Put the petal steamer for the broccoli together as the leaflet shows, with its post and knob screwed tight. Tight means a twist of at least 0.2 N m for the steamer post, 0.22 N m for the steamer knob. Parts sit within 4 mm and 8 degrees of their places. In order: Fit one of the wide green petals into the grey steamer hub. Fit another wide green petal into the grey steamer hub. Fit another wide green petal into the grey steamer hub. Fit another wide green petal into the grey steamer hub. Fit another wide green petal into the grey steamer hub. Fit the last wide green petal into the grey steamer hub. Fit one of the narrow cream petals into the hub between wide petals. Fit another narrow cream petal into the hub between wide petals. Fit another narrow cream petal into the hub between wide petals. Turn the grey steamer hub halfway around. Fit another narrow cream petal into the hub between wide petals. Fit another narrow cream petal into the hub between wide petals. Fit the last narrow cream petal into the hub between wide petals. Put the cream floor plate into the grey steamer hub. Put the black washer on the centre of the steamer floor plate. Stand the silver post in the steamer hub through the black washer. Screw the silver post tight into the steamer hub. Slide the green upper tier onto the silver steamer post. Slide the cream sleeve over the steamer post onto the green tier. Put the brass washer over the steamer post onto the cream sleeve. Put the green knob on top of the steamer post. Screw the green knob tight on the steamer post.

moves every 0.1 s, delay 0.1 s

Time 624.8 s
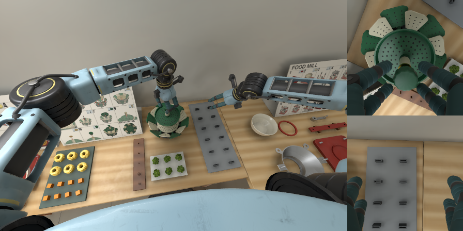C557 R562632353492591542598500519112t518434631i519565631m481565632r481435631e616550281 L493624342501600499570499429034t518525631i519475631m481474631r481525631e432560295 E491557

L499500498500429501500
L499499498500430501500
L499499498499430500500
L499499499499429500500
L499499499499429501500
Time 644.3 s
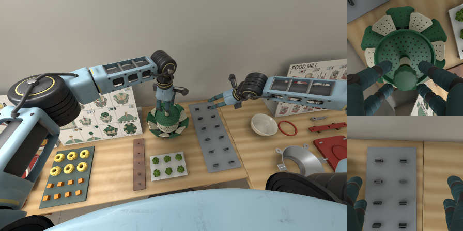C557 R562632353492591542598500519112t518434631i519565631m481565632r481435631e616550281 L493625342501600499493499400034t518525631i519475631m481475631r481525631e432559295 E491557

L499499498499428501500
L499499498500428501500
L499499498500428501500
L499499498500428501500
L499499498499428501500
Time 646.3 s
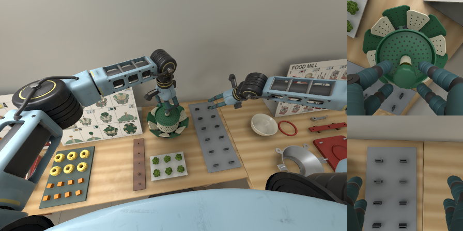C557 R562632353492591542598500519112t518434631i519565631m481565632r481435631e616550281 L493624342501600499424502565034t518525631i519475631m481475631r481525631e432561295 E491557

L499499499499428501500
L499499499500434501500
L499500498500445500500
L499500498500461500500
L499499498500478500500
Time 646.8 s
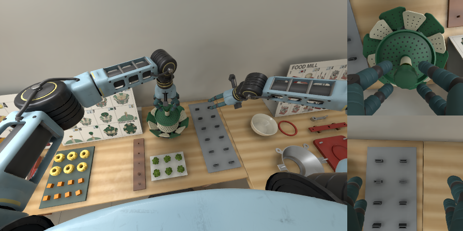C557 R562632353492591542598500519112t518434631i519565631m481565632r481435631e616550281 L493624342501600499401501490034t518525631i519475631m481475631r481525631e432562295 E491557

hold
hold
hold
hold
L499501498t500497500i500503500m500503500r500497500
Lt500496499i500505499m500504499r500495499
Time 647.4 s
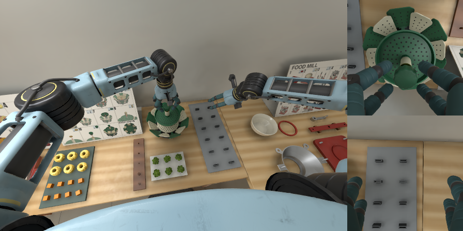C557 R562632353492591542598500519112t518434631i519565631m481565632r481435631e616550281 L493624342501600499403501477033t518525631i519475631m481475631r481525631e432562295 E491557

Lt500495500i500504500m500504500r500496500
Lt500488500i500512500m500511500r500489500
L499500499m500510501r500489501
Lt500499500i500502500m500502500r500498500
Lt500496498i500507498m500506498r500493498
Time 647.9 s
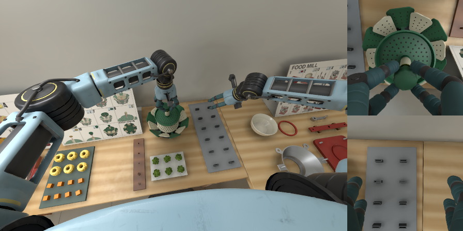C557 R562632353492591542598500519112t518434631i519565631m481565632r481435631e616550281 L493624342501600499403501477011t518513631i519486631m481485631r481515631e432563294 E491557

Lt500493496i500511495m500511495r500489495
Lt500491497i500512495r500488495
Lt500495499i500507497m500507498r500491497
hold
Li500506498m500507498r500491497
Lr500491496
Lt500496498i500507497m500508497r500490496
hold
Li500508497
L500500498500505500500m500509497
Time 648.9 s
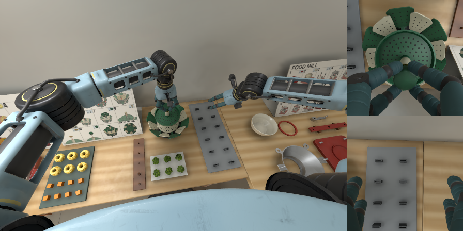C557 R562632353492591542598500519112t518434631i519565631m481565632r481435631e616550281 L493624342501600499403501477006t519511630i519489630m481487630r481513630e432563294 E491557

L500500498500514499500t500496498m500509496r500489495
L500501498500527499500t500495498i500509496
L499501498500541499500
L499501498501551499500m500509496
L499501499501557500500t499494498i500510496m500510496r500488495
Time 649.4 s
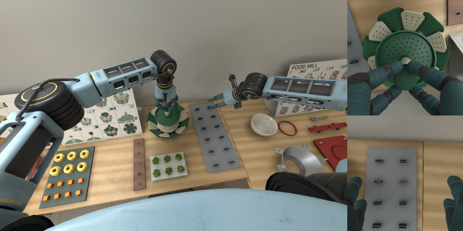C557 R562632353492591542598500519112t518434631i519565631m481565632r481435631e616550281 L493624342502600499400502509005t519510629i519489629m481488629r481513630e432562294 E491557

L499501499501559500500
L499501499501560500500
L499501499501559499500
L500501499501559499500
L500501499501559499500
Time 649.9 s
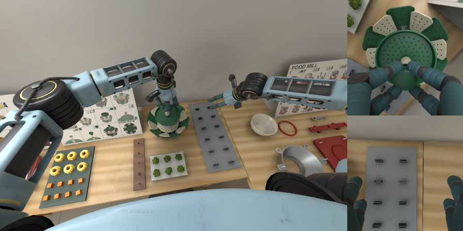C557 R562632354492591542598500519112t518434631i519565631m481565632r481435631e616550281 L493625342501600499445502584004t519510629i519490629m481488629r481513630e432561295 E491557

L500500499501560499500
L500501498501560499500
L499501498501560500500
L499501498501560500500
L499501498501560499500
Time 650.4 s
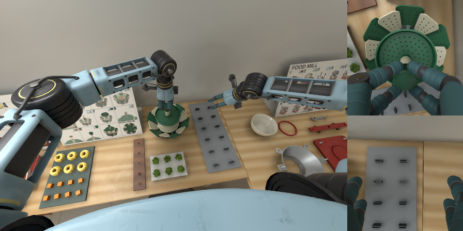C557 R562632353492591542598500519112t518434631i519565631m481565632r481435631e616550281 L493625342501600499518501598004t519510629i519490629m481488629r481513630e432561295 E491557

L499500498500559499500
L499500498500559499500
L499501498501559499500
L499501499501560499500
L499501498501560499500
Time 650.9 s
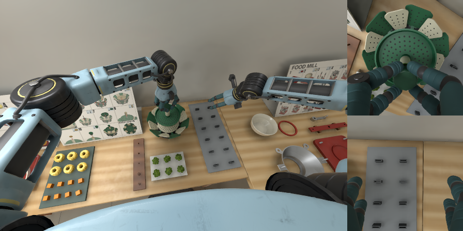C557 R562632353492591542598500519112t518434631i519565631m481565632r481435631e616550281 L493625342501600499585500553004t519510629i519490629m481488629r481513630e432560295 E491557

L499500498501560499500
L499501498501559499500
L499501499500559499500
L498501499500559499500
L498500498500559499500
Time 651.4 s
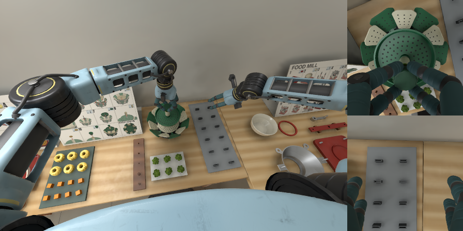C557 R562632353492591542598500519112t518434631i519565631m481565632r481435631e616550281 L493625342501600499596499472004t519510629i519490629m481488629r481513630e432559295 E491557

L498501498501559499500
L498501498501560499500
L498501499501560499500
L498501499501560499500
L498501499501559500500
